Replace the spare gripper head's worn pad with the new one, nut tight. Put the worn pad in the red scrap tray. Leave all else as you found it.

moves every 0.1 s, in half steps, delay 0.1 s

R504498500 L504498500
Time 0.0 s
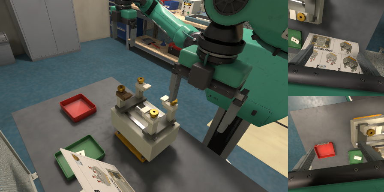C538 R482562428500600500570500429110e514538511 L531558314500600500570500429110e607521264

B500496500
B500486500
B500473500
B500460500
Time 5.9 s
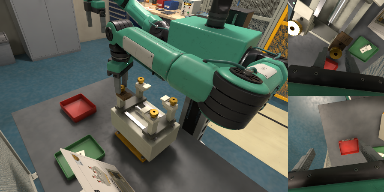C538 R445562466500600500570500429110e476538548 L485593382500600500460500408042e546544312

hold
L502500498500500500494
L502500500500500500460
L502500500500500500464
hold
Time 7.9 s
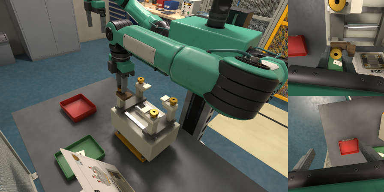C538 R446562466500600500570500429110e476538548 L485593382500600500562500421029e547539313

L500500496500438500500
L502500496500456500500e502486504
L502500496498476500500
hold
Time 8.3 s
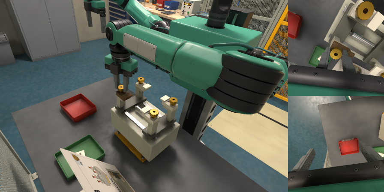C538 R446562466500600500570500429110e476538548 L485593382500600501590500456029e548535313

hold
L502500496500488500500
L502498496500476500500
L502498496498462500500
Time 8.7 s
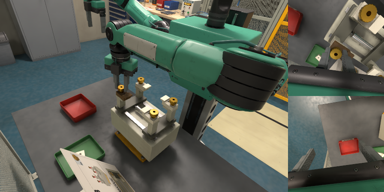C538 R446562466500600500570500429110e476538548 L485593382500600501593500463029e548535314

L502498496498450500500
L502498496498436500500
L502498496498424500500
L502498496498414500500e503470512
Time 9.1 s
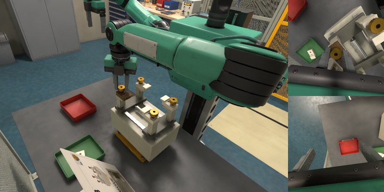C538 R446562466500600500570500429110e476538548 L484593382500600501600500497029e548532314

L502498496498408500500
L504498496498404500500
L504498496498402500500
L504498496500402500500
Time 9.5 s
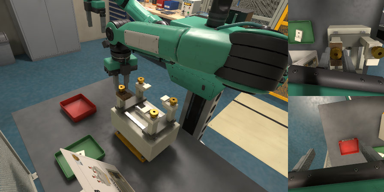C538 R445562466500600500570500429110e476538548 L484593382500600500581500559029e550526316

L504498494500402500500e505466516
L504498496500404498500
L506498496498402498500
L504496496498402498500
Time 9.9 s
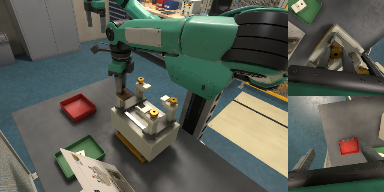C538 R445562466500600500570500429110e476538548 L484593382500600501522500597029e551520319

L504496498498402500500
L504496498498404500500e506462528
L504496498498402500500
L504496498498402500500
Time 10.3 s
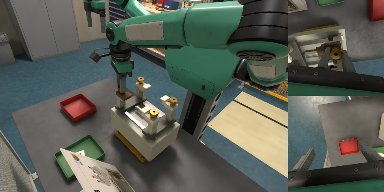C538 R445562466500600500570500429110e476538548 L484593382500600501453499588029e552513323

L504496498498402500500
L504496498500402500500
L506496498500404500500
L506496498498414498500e504462540
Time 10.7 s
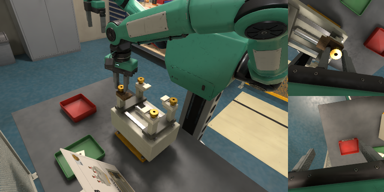C538 R445562466500600500570500429110e476538548 L484593382500600501406500535029e554505329

L504496498498426498500
L504496500498444500500
L504496498500460500500
L504496498500480500500
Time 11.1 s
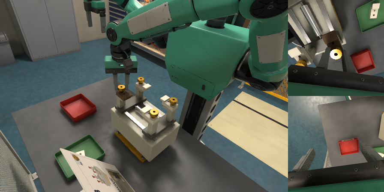C538 R446562466500600500570500429110e476538548 L484593382500600500402500481029e556498336

L504496498500492500500
hold
hold
L504496500500502500514
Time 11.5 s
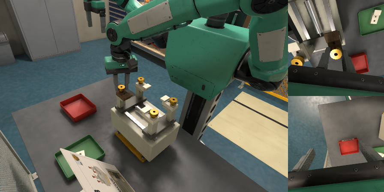C538 R445562466500600500570500429110e476538548 L484593382500600500404500471029e556497337

L504496500500502500511
hold
hold
L502500500500502500500
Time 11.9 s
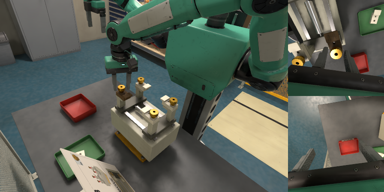C538 R446562466500600500570500429110e476538548 L485593382500600500404500472040e556497337

L502500500500518500500
L504498500500538500500
L504498500500560500500
L502498500500578500500
